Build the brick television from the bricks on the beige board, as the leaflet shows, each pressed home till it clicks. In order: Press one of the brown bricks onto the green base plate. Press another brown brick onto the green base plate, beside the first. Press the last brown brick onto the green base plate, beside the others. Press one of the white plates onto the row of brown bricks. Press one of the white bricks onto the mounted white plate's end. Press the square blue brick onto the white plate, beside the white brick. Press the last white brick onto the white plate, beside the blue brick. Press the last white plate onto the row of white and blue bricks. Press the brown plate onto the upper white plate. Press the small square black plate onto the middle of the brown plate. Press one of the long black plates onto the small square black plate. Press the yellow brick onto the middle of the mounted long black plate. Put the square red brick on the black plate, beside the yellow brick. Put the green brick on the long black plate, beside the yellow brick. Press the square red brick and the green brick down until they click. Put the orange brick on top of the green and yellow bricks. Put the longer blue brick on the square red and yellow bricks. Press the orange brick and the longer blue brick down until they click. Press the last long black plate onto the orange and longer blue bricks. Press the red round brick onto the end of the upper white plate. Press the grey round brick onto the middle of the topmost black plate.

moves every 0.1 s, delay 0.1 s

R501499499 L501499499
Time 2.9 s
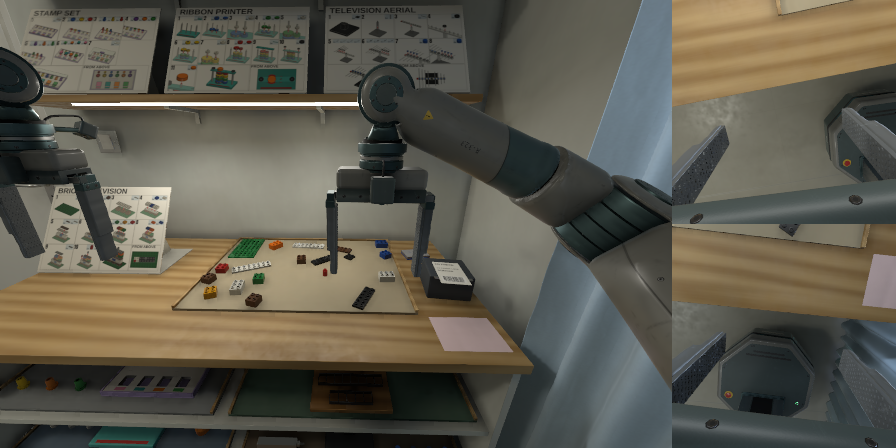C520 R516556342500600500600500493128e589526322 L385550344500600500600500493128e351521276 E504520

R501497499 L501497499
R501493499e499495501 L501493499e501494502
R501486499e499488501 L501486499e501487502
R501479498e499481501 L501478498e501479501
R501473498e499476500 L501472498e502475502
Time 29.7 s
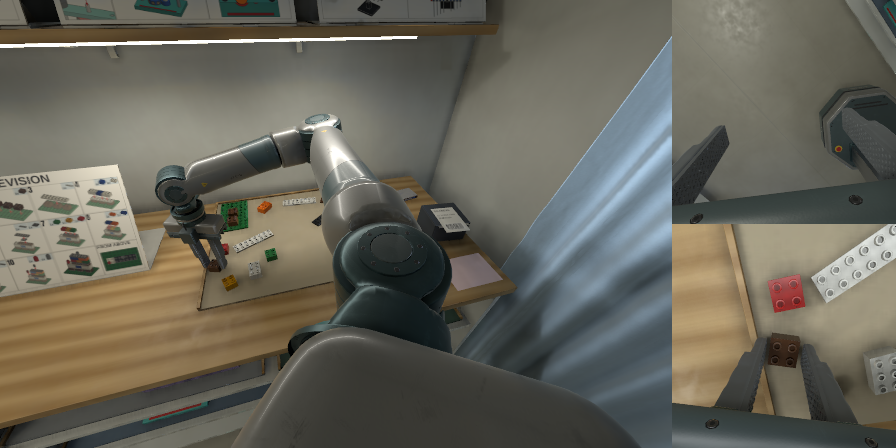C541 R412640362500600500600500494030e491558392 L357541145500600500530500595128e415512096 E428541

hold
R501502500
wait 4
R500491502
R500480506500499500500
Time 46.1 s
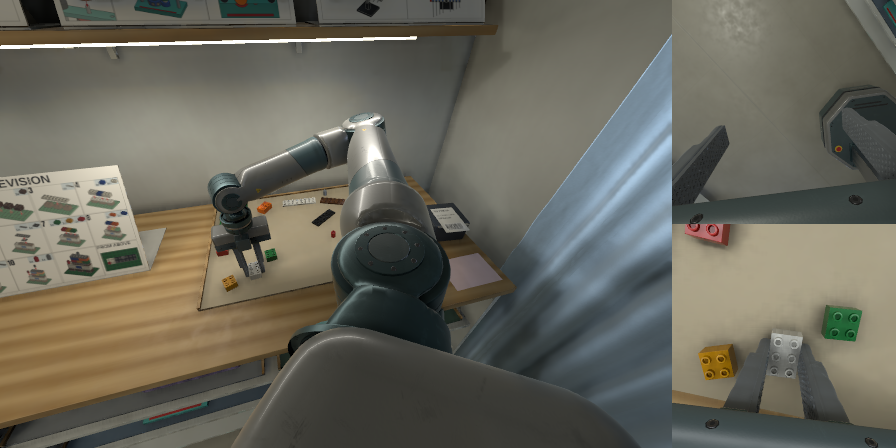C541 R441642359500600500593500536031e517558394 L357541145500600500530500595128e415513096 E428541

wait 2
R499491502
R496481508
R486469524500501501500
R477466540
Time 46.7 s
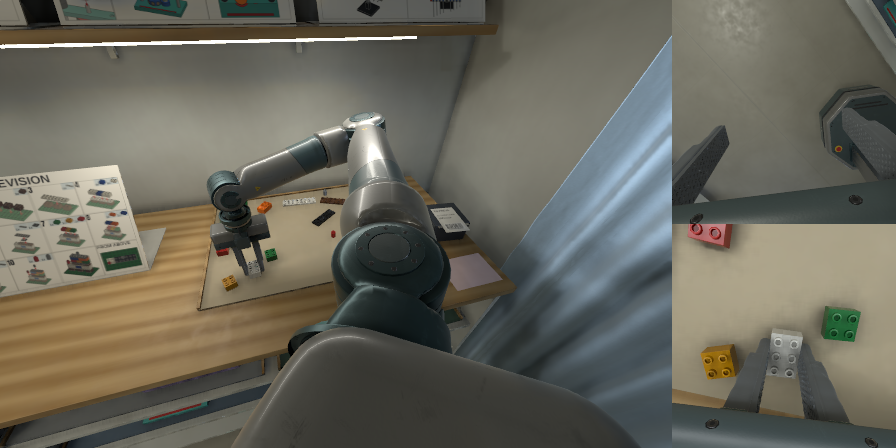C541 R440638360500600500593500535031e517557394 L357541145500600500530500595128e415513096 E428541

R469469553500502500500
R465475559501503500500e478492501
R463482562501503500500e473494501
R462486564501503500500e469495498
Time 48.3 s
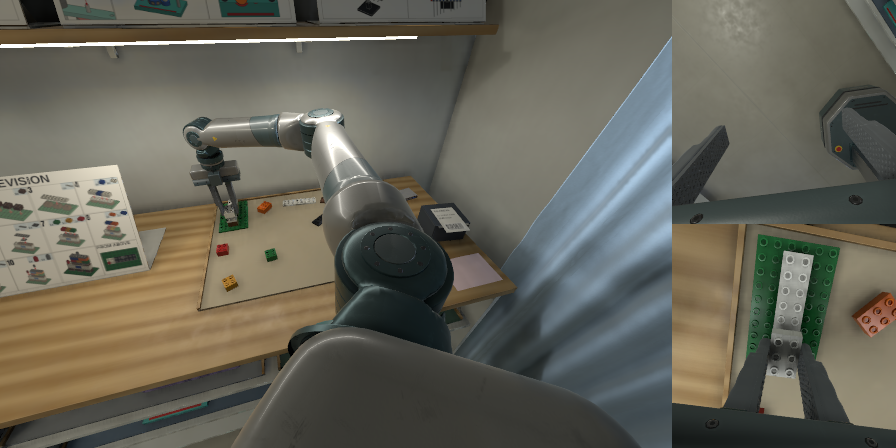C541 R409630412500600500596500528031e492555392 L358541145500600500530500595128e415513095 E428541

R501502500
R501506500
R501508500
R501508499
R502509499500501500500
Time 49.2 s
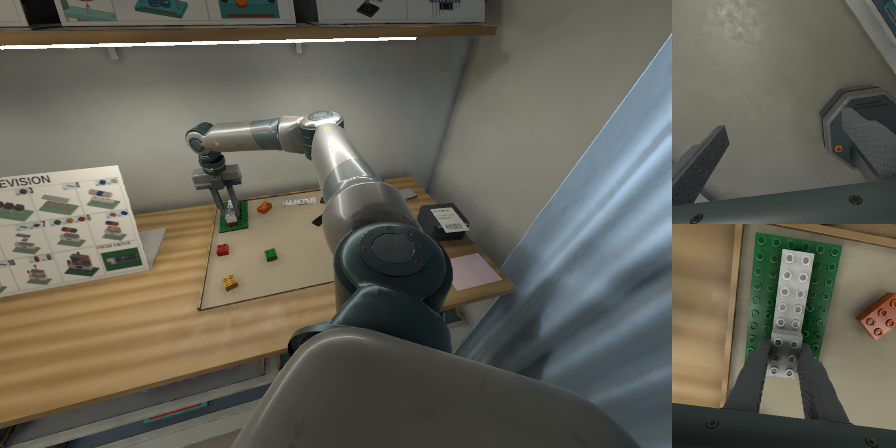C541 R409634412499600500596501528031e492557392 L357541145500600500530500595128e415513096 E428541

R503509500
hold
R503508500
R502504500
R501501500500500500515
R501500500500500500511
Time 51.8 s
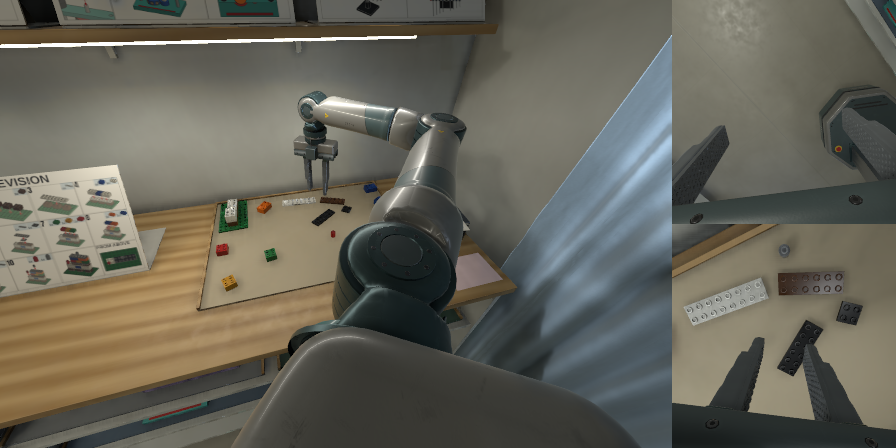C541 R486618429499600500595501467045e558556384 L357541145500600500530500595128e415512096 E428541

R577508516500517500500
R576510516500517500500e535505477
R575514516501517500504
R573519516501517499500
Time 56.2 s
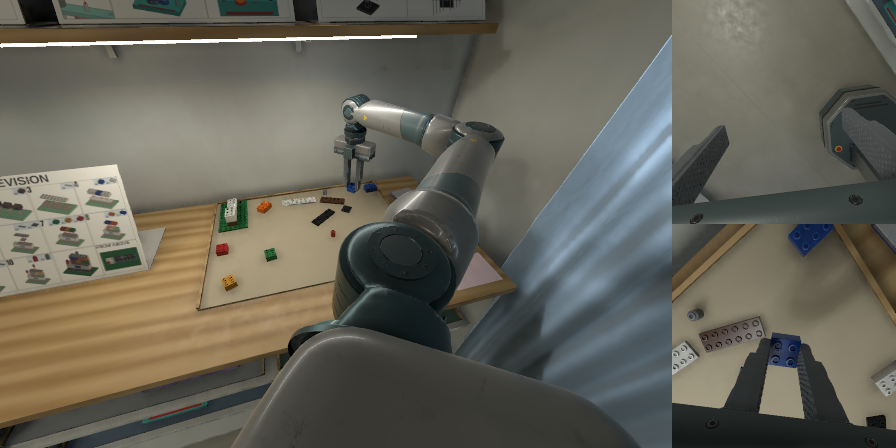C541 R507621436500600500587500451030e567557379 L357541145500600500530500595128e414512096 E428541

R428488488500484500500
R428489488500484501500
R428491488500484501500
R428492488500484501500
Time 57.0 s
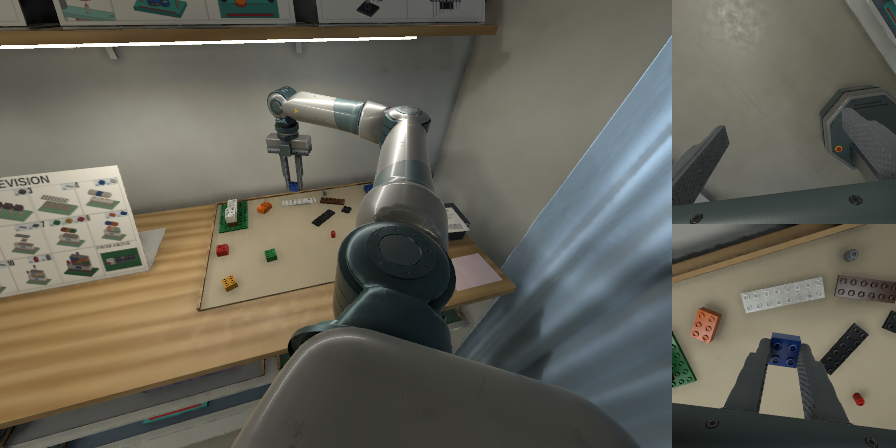C541 R460616429500600500599500487030e536554391 L357541145500600500530500595128e415513095 E428541

R427500488501484501500e434495505
R428502488501483501500e434495502
R428505488501483501500e433495498
R430508489500484501500
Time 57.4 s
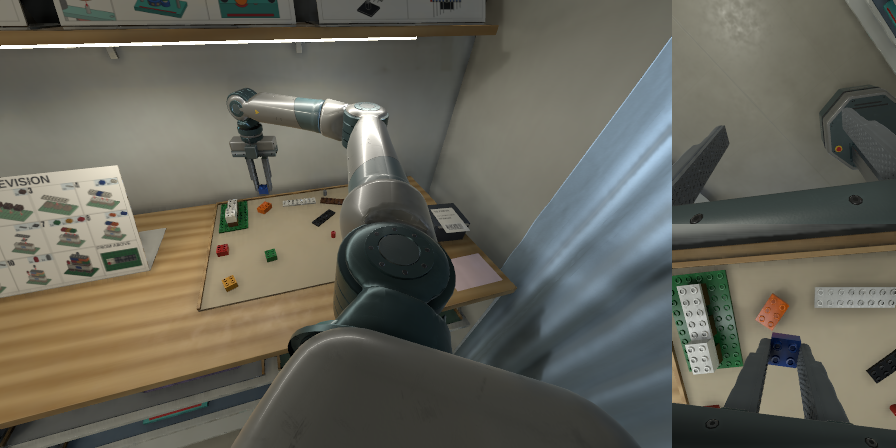C541 R431616425500600500600500509030e508552394 L357541145500600500530500595128e415513095 E428541

R438511490501486501500
R450513492501489501500
R467515494501492501500
R480514496
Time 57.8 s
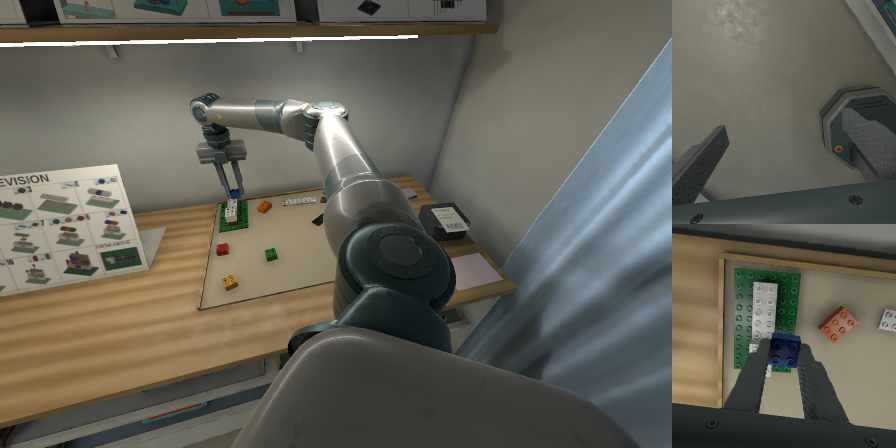C541 R412619422500600500597500524030e492551392 L357541145500600500530500595128e415512095 E428541

R490511498
R496507499500499500500
hold
R501501499
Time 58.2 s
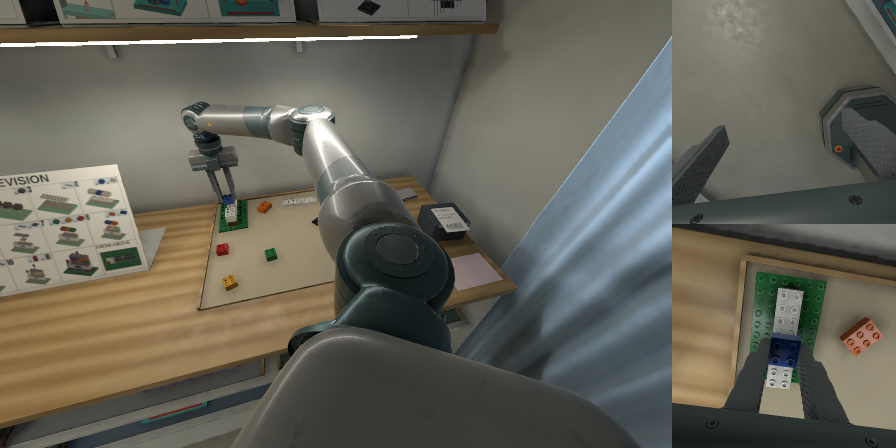C541 R406624421500600500596500528030e486553390 L358541145500600500530500595128e415512095 E428541

hold
hold
hold
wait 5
R502506500500500501500
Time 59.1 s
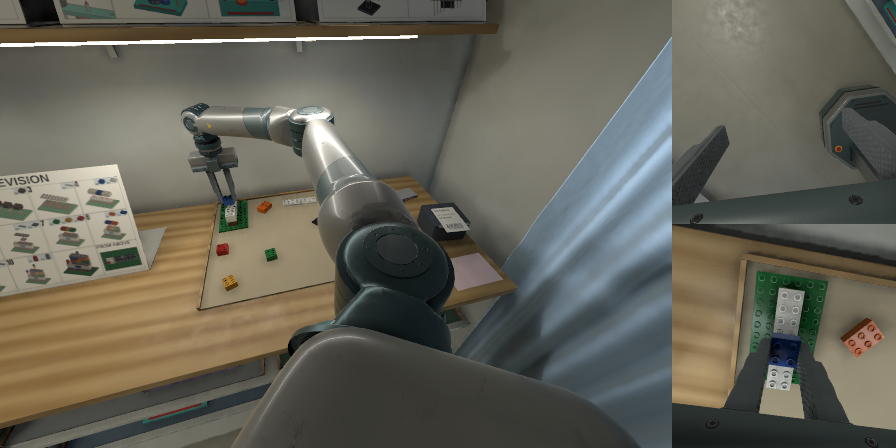C541 R407624421500600500596500528030e486553390 L358541145500600500530500595128e415512095 E428541

R502512501
R502516500500499501500
R501514499
R501511499
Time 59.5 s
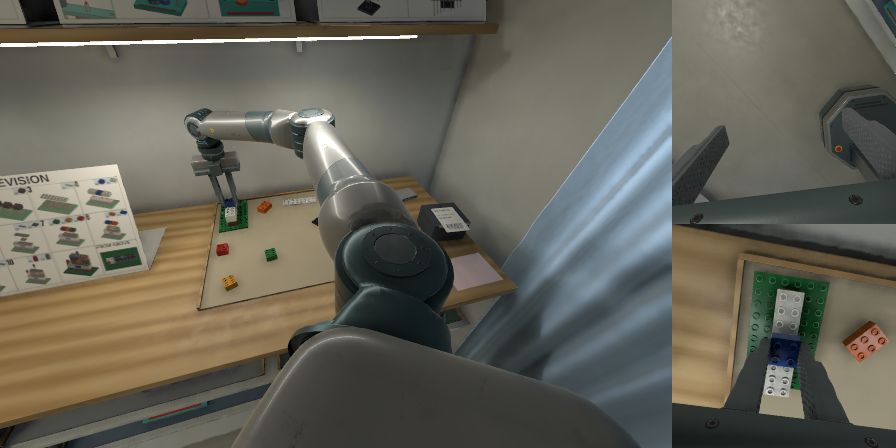C541 R407628421499600500596501528030e487555391 L358541145500600500530500595128e415512095 E428541

R501508499
R501508499
R502511500
R502511500500500499500
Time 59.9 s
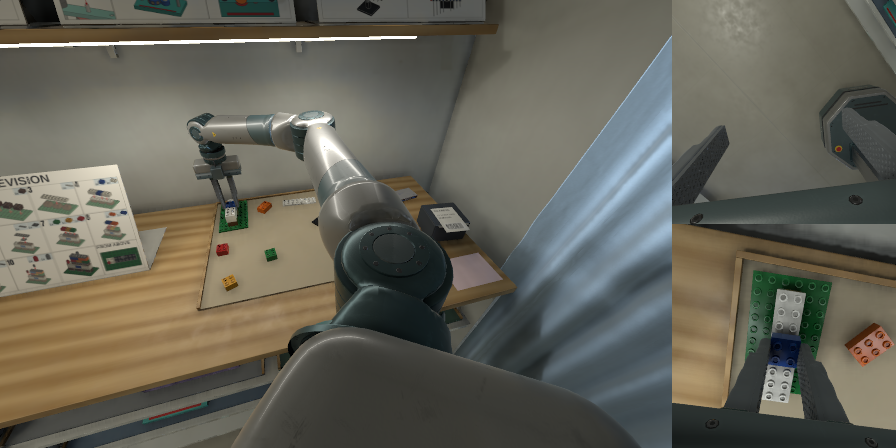C541 R407631421498600500596502529030e487556391 L357541145500600500530500595128e415512096 E428541

hold
R502512500499500498500
hold
hold
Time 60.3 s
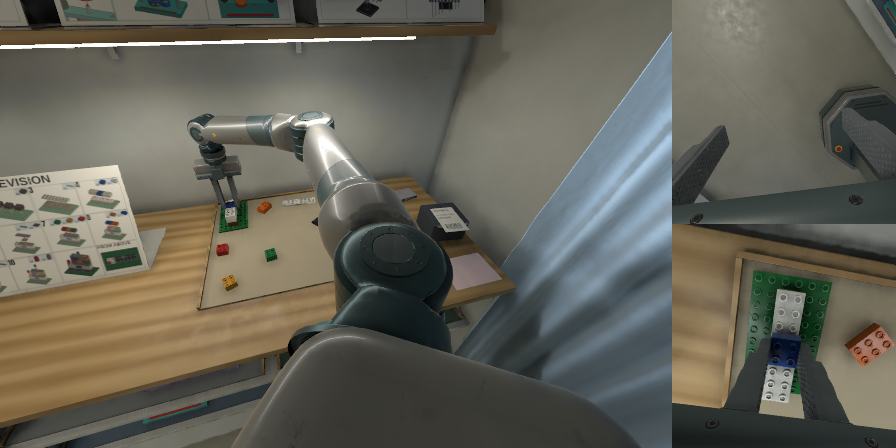C541 R406631422499600500596501529030e486557391 L357541145500600500530500595128e414513096 E428541

R502506500500500500500
R502500500
R501499499
R500498499500500500500
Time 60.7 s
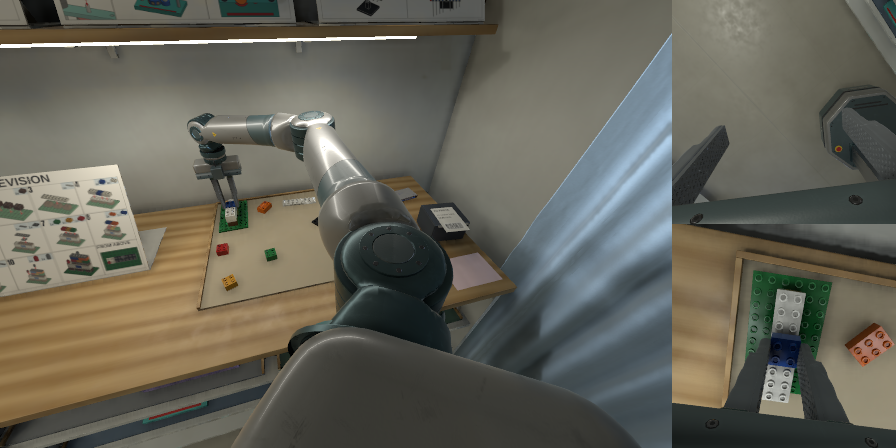C541 R407630421499600500596501529030e487556391 L357541145500600500530500595128e415512096 E428541

R499498498
R500499498
R500500498
R501502499
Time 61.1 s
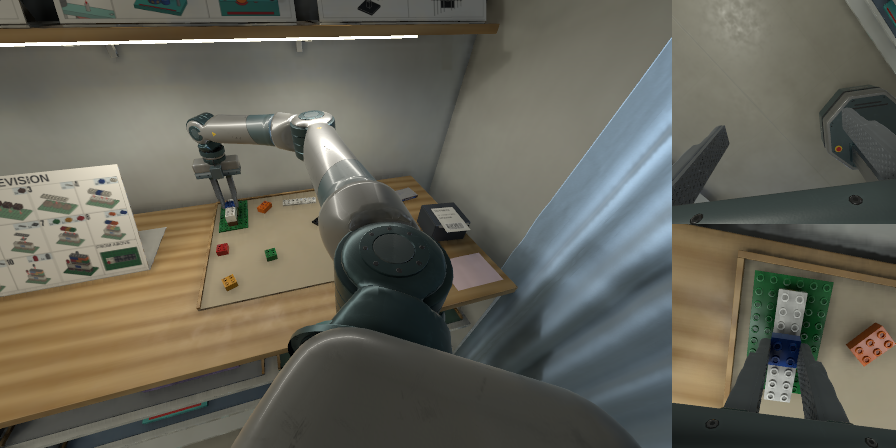C541 R407630421499600500596501528030e487556391 L358541145500600500530500595128e415512096 E428541

R502507500
R503511500499500499500
R504513501
hold
hold
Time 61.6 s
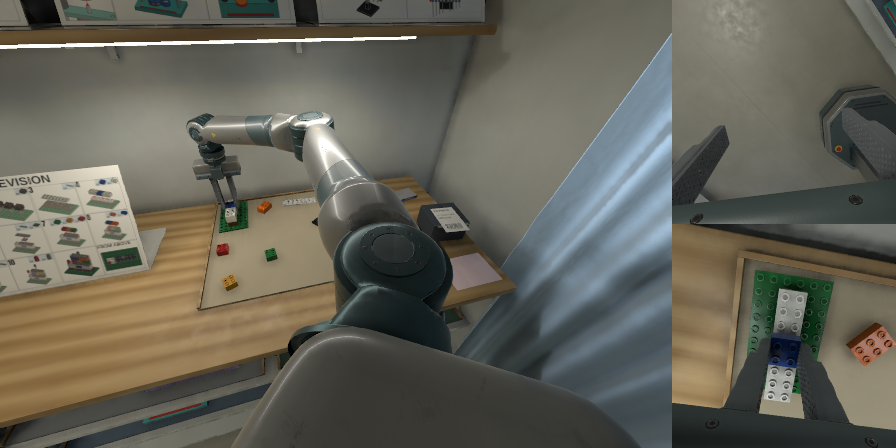C541 R406631421499600500596501529030e486557391 L357541145500600500530500595128e415513096 E428541

hold
hold
R503506500500500500500
R502501500
R502499500
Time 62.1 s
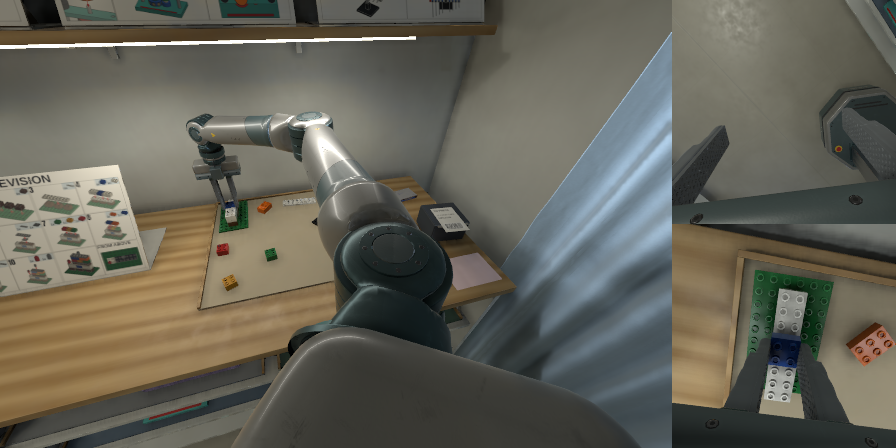C541 R406631422499600500596501529030e486557391 L357541145500600500530500595128e415513096 E428541

R502498501
hold
R502499500
hold
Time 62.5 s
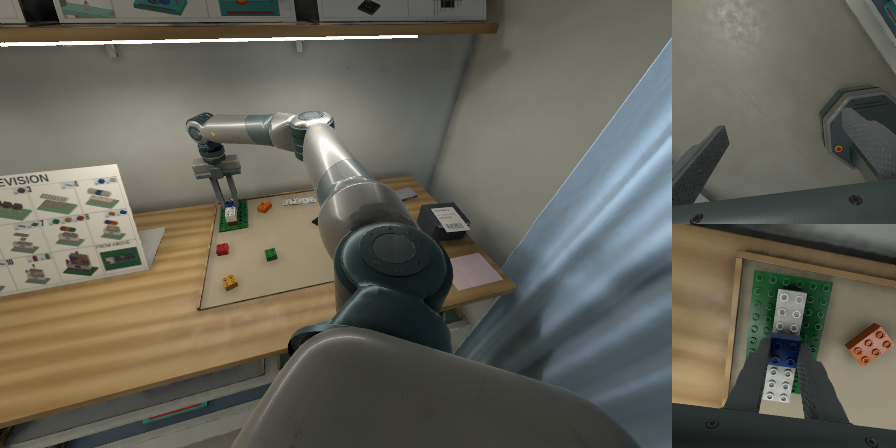C541 R407630421499600500596501529030e487556390 L357541145500600500530500595128e415512095 E428541

R502502500
R502507500
R503512500
R503513500500500499500
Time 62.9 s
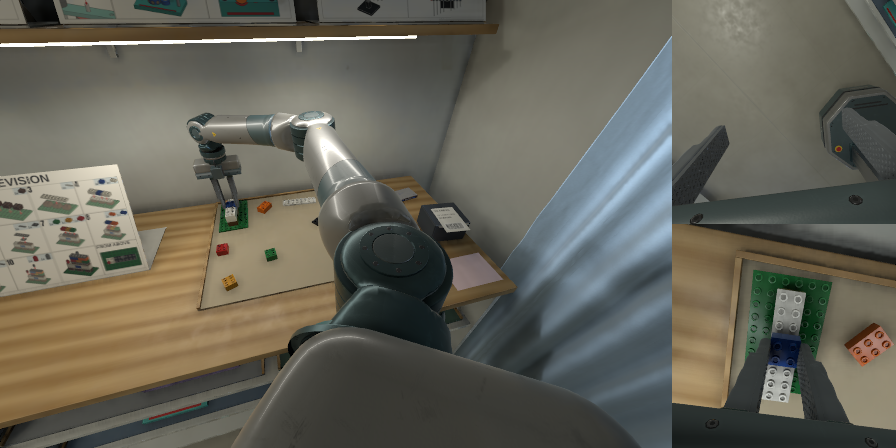C541 R407631421499600500596501529030e487556391 L358541145500600500530500595128e415512096 E428541

hold
hold
hold
hold
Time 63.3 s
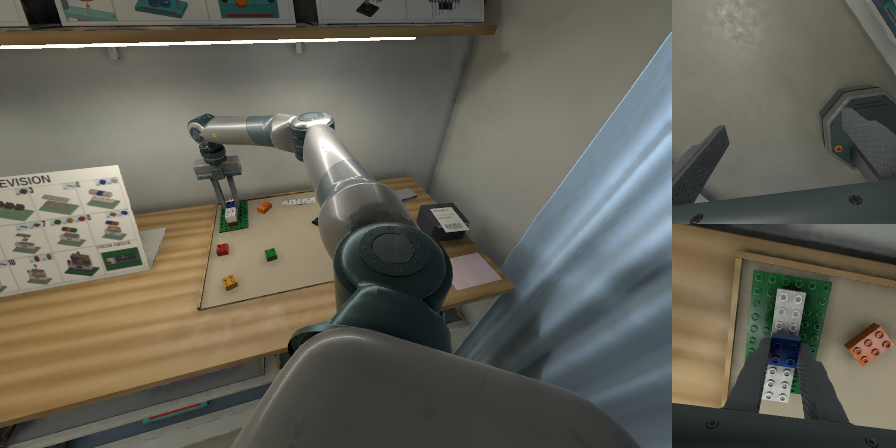C541 R406631422499600500596501529030e486557391 L357541145500600500530500595128e415513096 E428541

R502507500
R501501500500500500500
R500499499
R499498499
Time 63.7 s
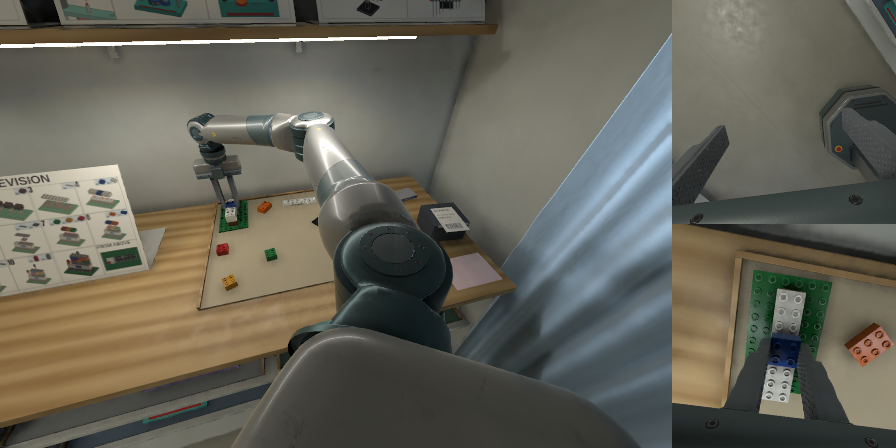C541 R407630421499600500596501529030e487557391 L357541145500600500530500595128e415512096 E428541

hold
R500499499
R500500499
R501502499
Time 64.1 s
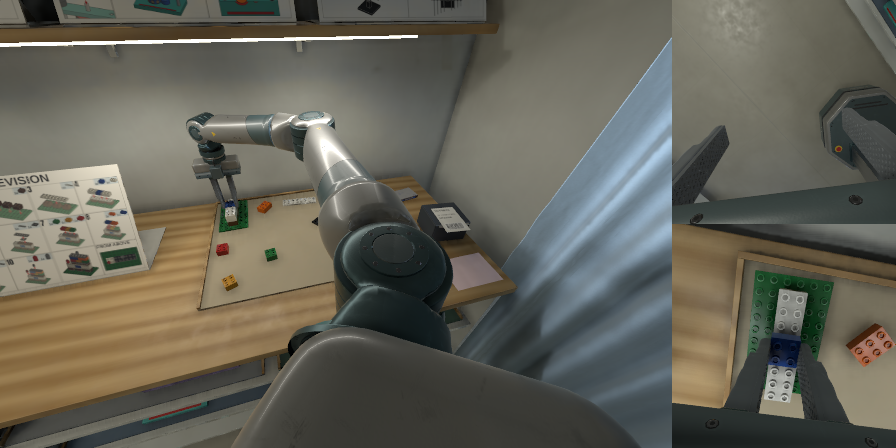C541 R407630421499600500596501529030e487556391 L358541145500600500530500595128e415512096 E428541

R502508500
R504513500500500499500
R504515501
hold
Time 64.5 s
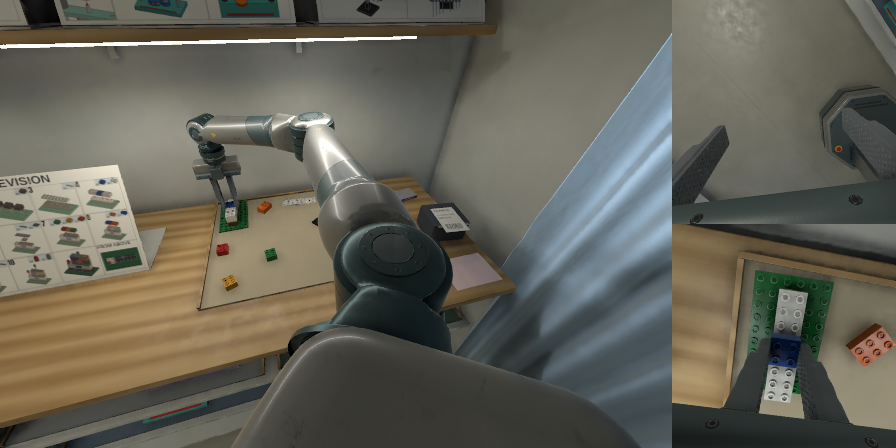C541 R406631422499600500596501529030e486557391 L357541145500600500530500595128e415513096 E428541

hold
hold
hold
R503507500
R502501500500500500500
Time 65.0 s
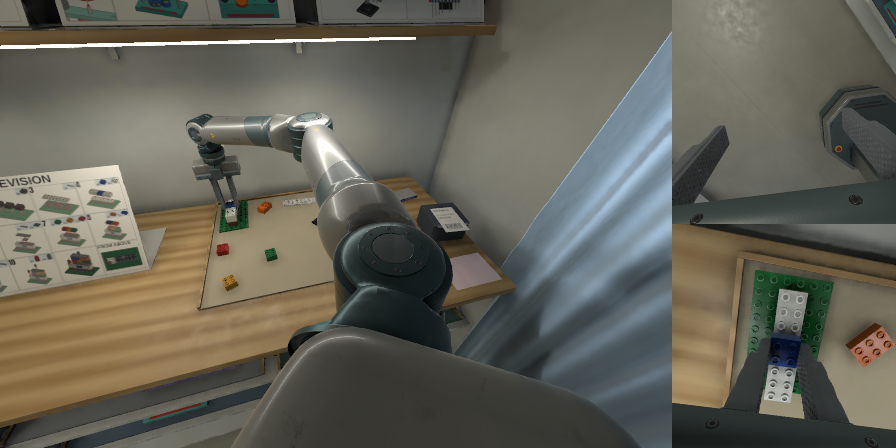C541 R406631422499600500596501529030e485557391 L357541145500600500530500595128e415513097 E428541

R502499500
R503498501500501501500
hold
R503499501
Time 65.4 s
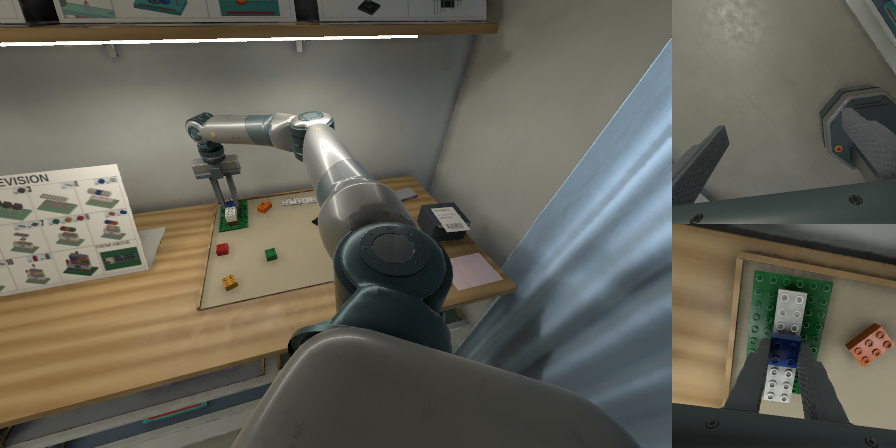C541 R407630421499600500596501528030e487556391 L357541145500600500530500595128e415512095 E428541

R502500500
R501502500
R502508499500500499500
R503514499
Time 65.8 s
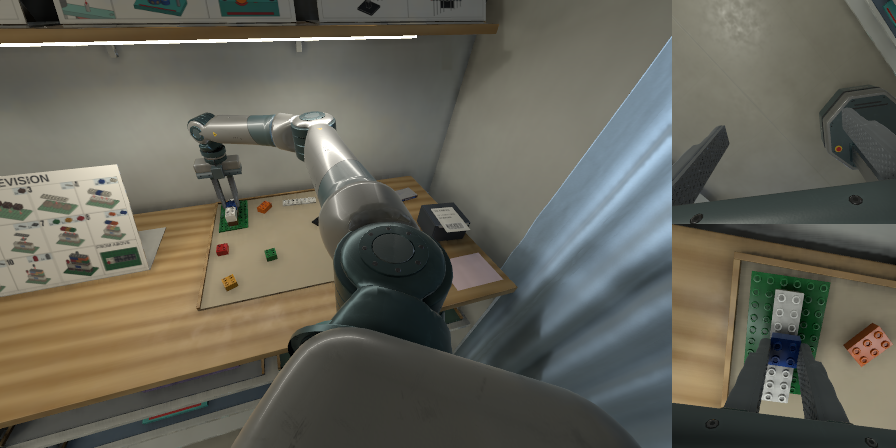C541 R407631422499600500596501528030e487557391 L357541145500600500530500595128e415512096 E428541

R503516499
hold
hold
hold
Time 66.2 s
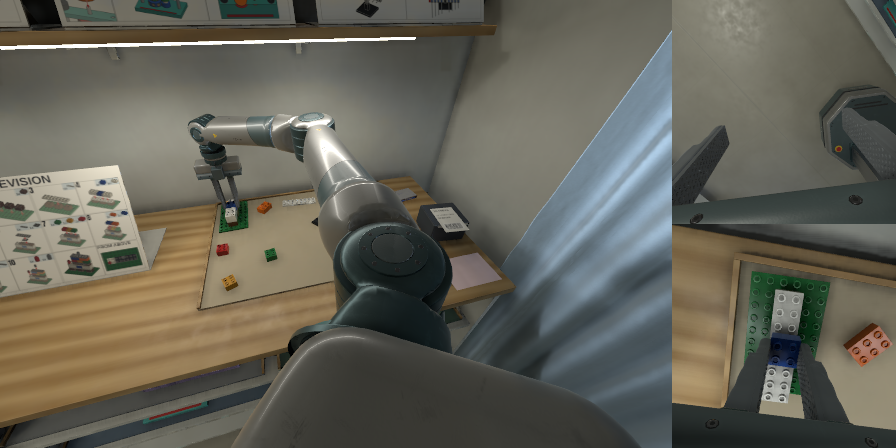C541 R407631422499600501596501528030e486557392 L357541145500600500530500595128e414513097 E428541

hold
R503511500
R503506500500500500500
R502502500
R501498500
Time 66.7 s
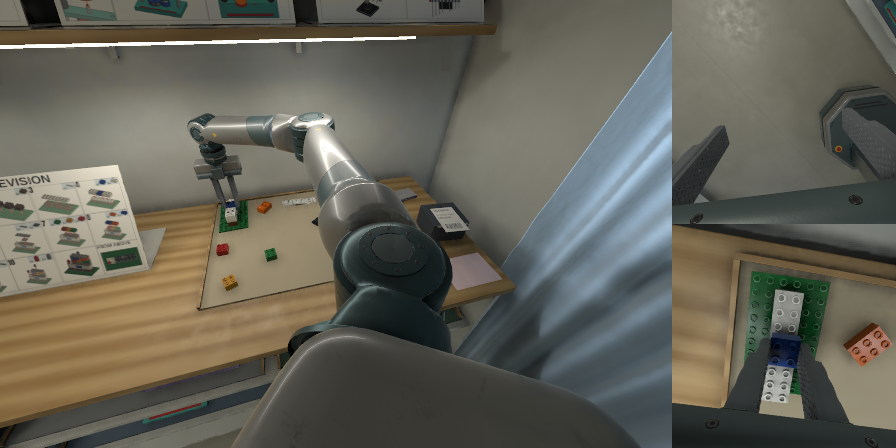C541 R407631422499600500596501528030e487557391 L357541145500600500530500595128e415512096 E428541

R500497499e500495499
R499496498
hold
R500497498500499501500
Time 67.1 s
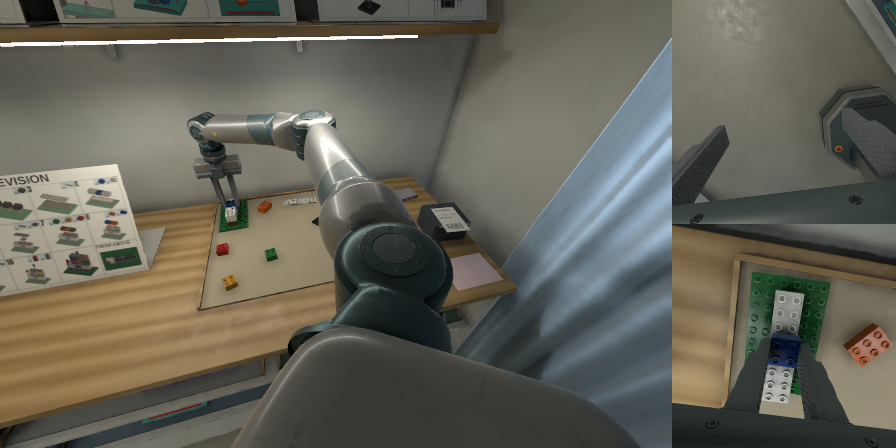C541 R407630421499600500596501528030e488556391 L358541145500600500530500595128e415512095 E428541

hold
hold
R501499499500500500500
hold
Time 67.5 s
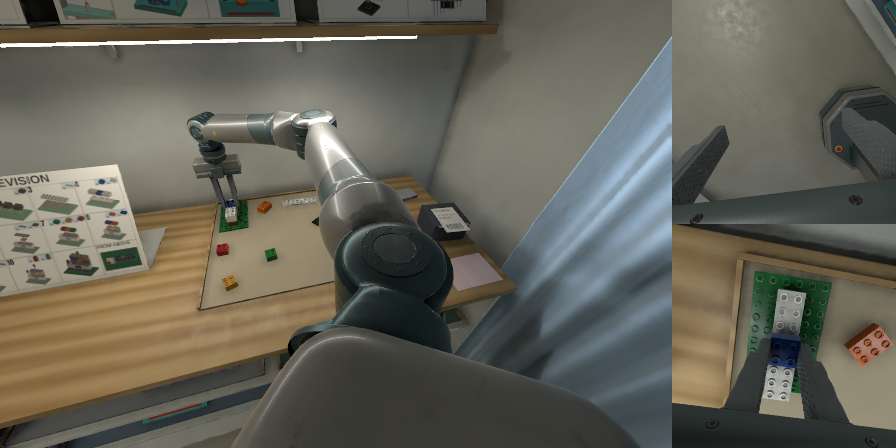C541 R407630421498600500596502528030e488556391 L358541145500600500530500595128e415512095 E428541

hold
R500499499500501499500
R500499499500501498500
R500500499
hold
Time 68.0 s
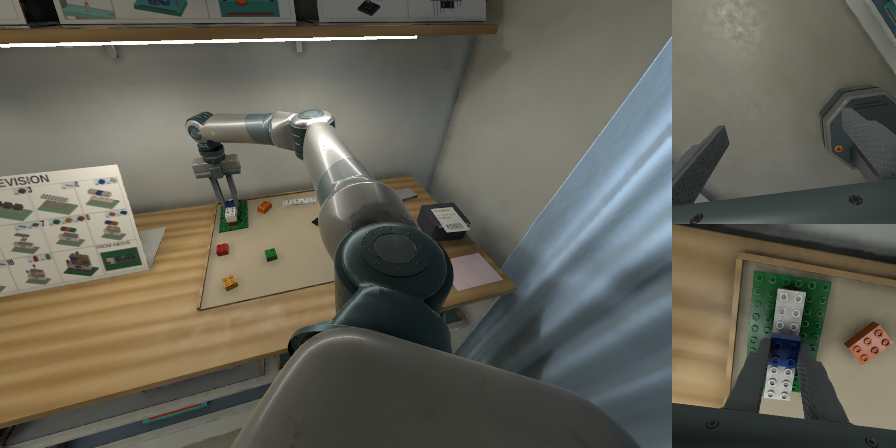C541 R407630421500600500596500528030e486556390 L358541145500600500530500595128e415512095 E428541

hold
hold
R502500500
R502501500
R502503500
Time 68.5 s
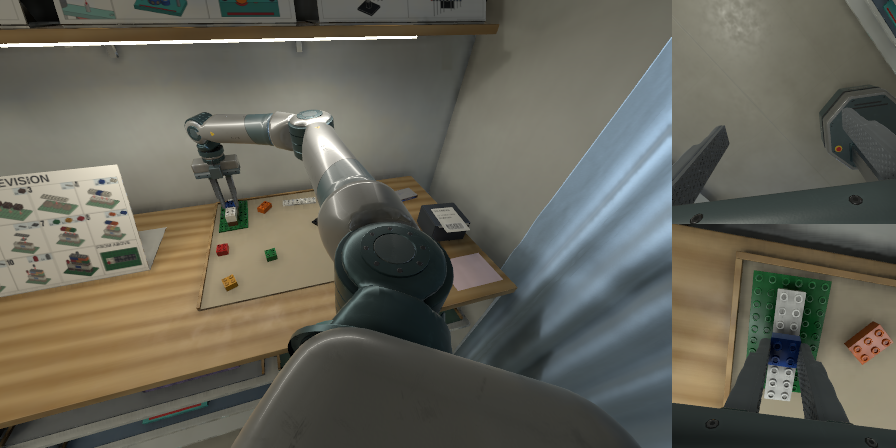C541 R407630421500600500596500527030e486556390 L358541145500600500530500595128e415512095 E428541

R501504500
R502507500
R503511500500499499500
R503512500
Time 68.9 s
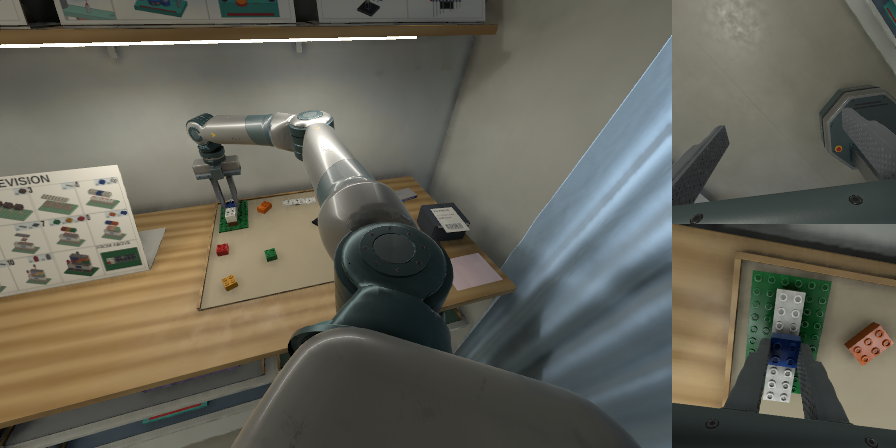C541 R407631422499600500596501528030e486556391 L357541145500600500530500595128e415513096 E428541

hold
hold
hold
R502507500
R502503500
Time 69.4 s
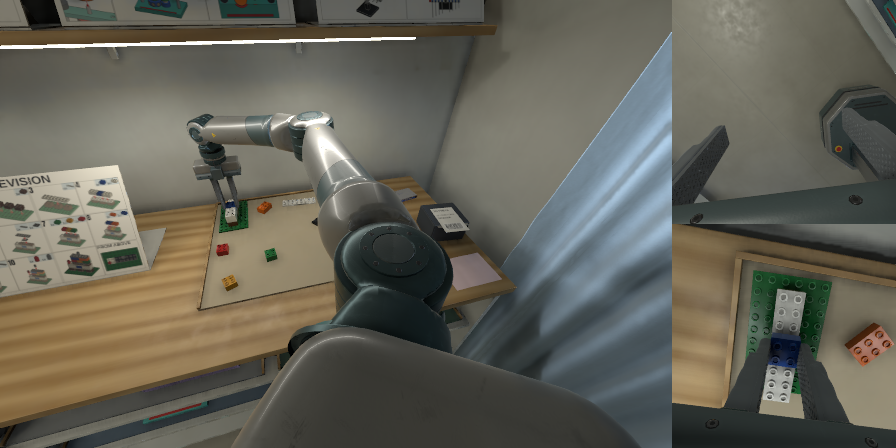C541 R406631422499600500596501528030e486556391 L357541145500600500530500595128e415513096 E428541

R501501500
hold
R501500499
R501500499
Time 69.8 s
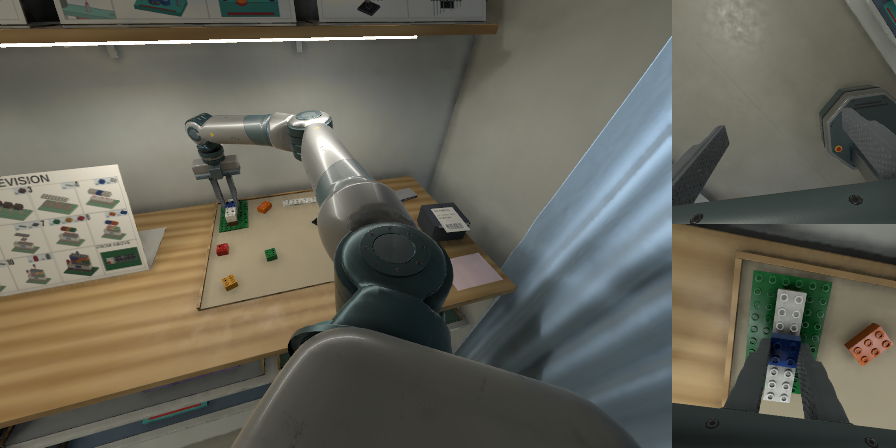C541 R407631421501600500596499528030e486556390 L357541145500600500530500595128e415512096 E428541

R501500499
R502502499
R503506500
R504510500
R504510500
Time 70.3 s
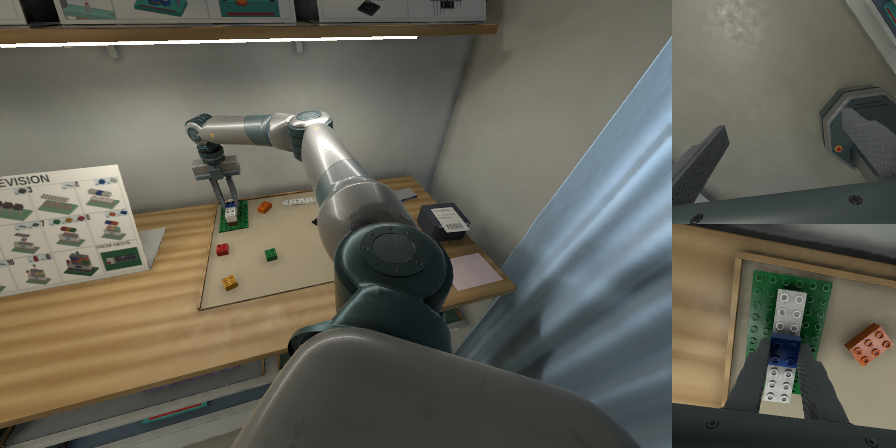C541 R407631421500600501596500528030e486556391 L358541145500600500530500595128e415512096 E428541

hold
hold
R502504500
R502500499500500500515
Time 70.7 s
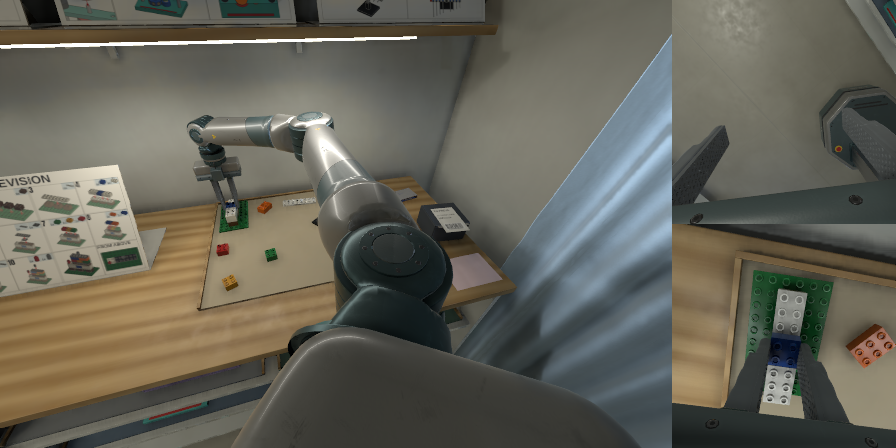C541 R407632422499600500596500528030e486557391 L357541145500600500530500595128e415513096 E428541

R501499499500500500511
hold
hold
hold
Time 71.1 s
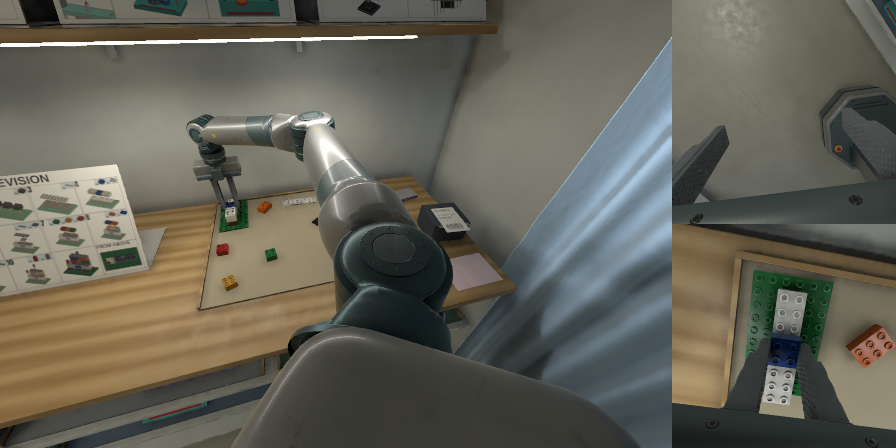C541 R407632421499600500596501528041e487557391 L358541145500600500530500595128e415512095 E428541

hold
R501497500
R502487500
R507476499500502500500
R527468496500508500500
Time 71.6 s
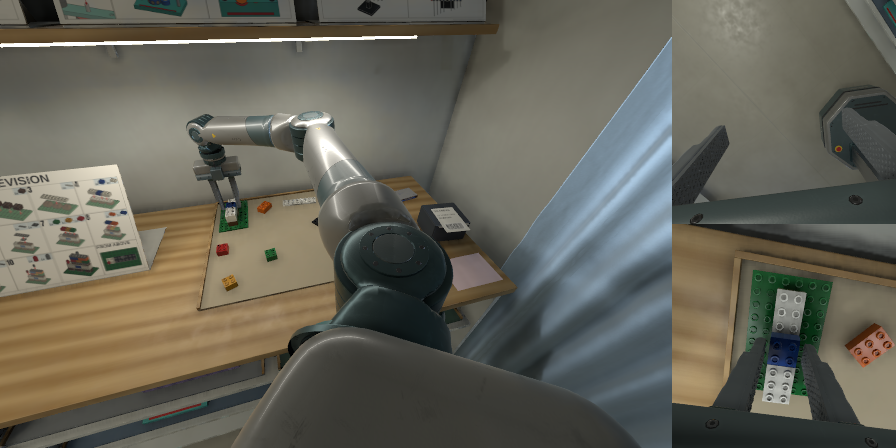C541 R407630421500600500596500528041e488555391 L358541145500600500530500595128e415512095 E428541

R550467493500516500504
R569473491500522500500
R577481490500524500500
R580489489499525499497
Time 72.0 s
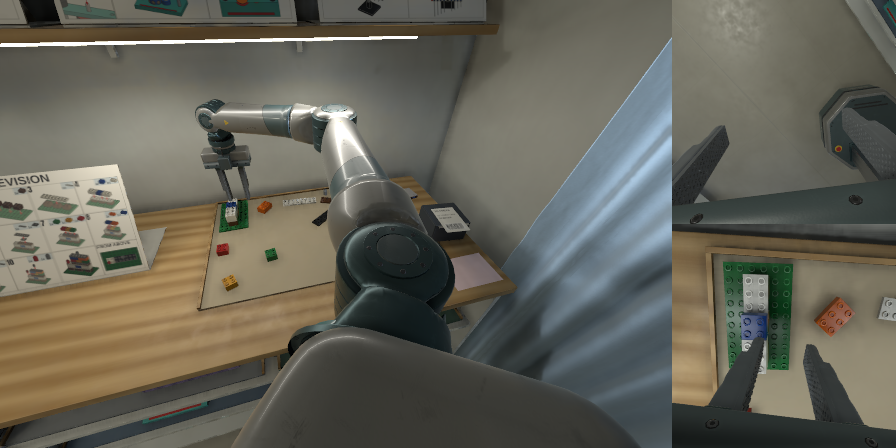C541 R420620419499600501599501514045e503553393 L358541145500600500530500595128e415512095 E428541

R580492489499526499500
R580495489498526500500
R581497489499526500500
R581499489499526500500
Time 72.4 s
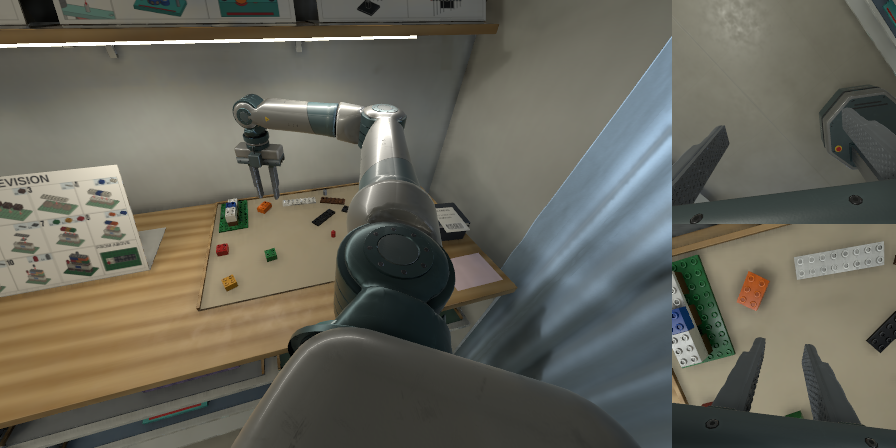C541 R451617416499600501598501480042e537554391 L357541145500600500530500595128e415512095 E428541

R581500489499526499500e571506477 Le499499501
R581501489499526499505e569508473
R580503489499526499500e567509469
R581505488499526499497e566509464
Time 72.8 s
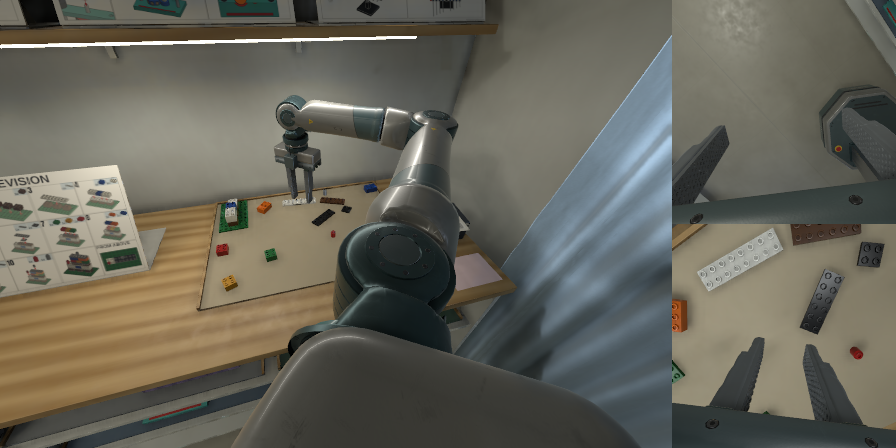C541 R475617413500600501589501454047e555555385 L357541145500600500530500595128e415512096 E428541

R580506489499525500500
R580507489499525500500
R579508489499525500500e556506454
R579511489499525499500e552506452
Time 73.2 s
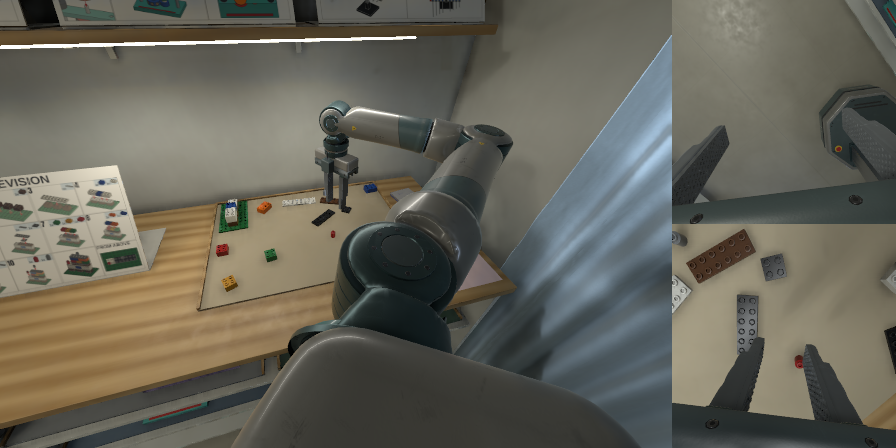C541 R506620409500600501568501427044e584558367 L357541145500600500530500595128e414513096 E428541

R578513489500525499500e549507449
R577519490500525499504e545506448
R573522490500523500500e538508450
R557526492500518500497e527509461
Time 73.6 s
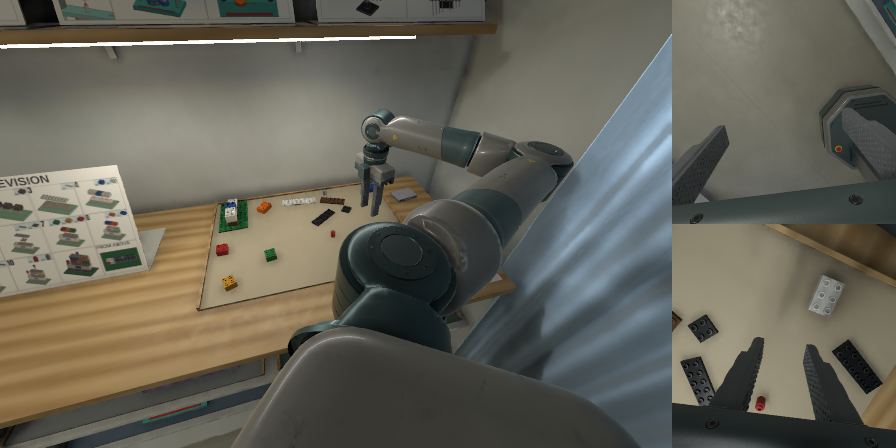C541 R532625406500600500543500410048e600561350 L357541145500600500530500595128e414512096 E428541

R538524494500512500500e517509473
R519518497
hold
hold
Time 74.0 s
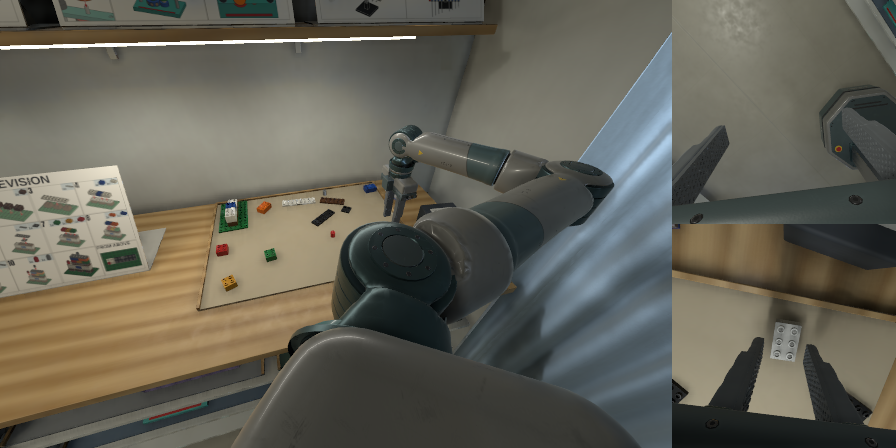C541 R545633404500600500530500405045e604564343 L357541145500600500530500595128e414512096 E428541

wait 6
R500500500
hold
R500500500500501500500
hold
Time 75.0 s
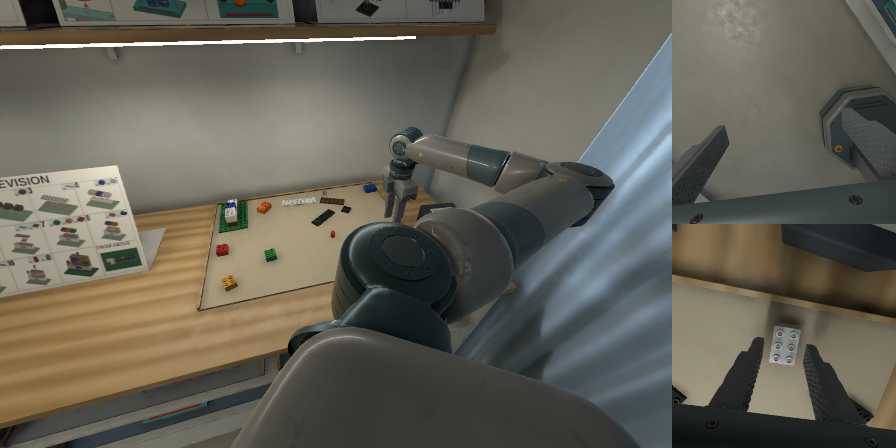C541 R545633404500600500530500405045e604563343 L357541145500600500530500595128e414512096 E428541

hold
hold
R501511498
R500521498
